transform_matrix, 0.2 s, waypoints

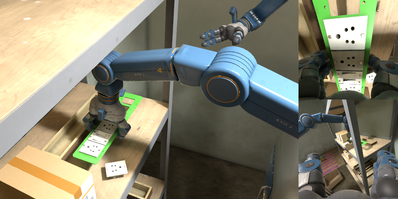R 428 -319 202, 42 90 -7, 85 -42 -33, 115, tips 0 -72 116, 15 70 117, -15 70 117. L 672 120 65, 12 2 -99, -99 2 -12, 71, tips 0 47 116, 15 -47 117, -15 -47 117. Camera 317 678 674, 29 -74 -61, -93 -36 0
right matrix: 0.323 0.846 0.424 0.428 -0.078 -0.422 0.903 -0.319 0.943 -0.325 -0.070 0.202; gripper: 0.115; thumb: 0.000 -0.072 0.116; index: 0.015 0.070 0.117; middle: -0.015 0.070 0.117
left matrix: -0.013 -0.993 0.115 0.672 -1.000 0.016 0.025 0.120 -0.027 -0.115 -0.993 0.065; gripper: 0.071; thumb: 0.000 0.047 0.116; index: 0.015 -0.047 0.117; middle: -0.015 -0.047 0.117

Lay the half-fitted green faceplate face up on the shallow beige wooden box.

right matrix: 0.323 0.846 0.424 0.429 -0.078 -0.422 0.903 -0.319 0.943 -0.325 -0.070 0.202
left matrix: -0.007 -0.932 0.362 0.726 -1.000 0.015 0.019 0.119 -0.024 -0.362 -0.932 0.065; gripper: 0.056; thumb: 0.000 0.038 0.115; index: 0.015 -0.039 0.116; middle: -0.015 -0.039 0.116
